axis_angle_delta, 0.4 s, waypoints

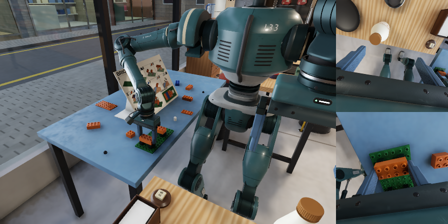R 271 -309 45, -1 -1 -100, 0 -100 1, 63. L 512 169 360, 0 0 -100, 0 -100 0, 110. Base. Camera 818 111 575, -75 -43 -50, -50 86 0

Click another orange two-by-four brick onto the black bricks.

right position: 0.0 0.0 -0.7; gripper: 5.3
left position: 0.0 0.0 0.0
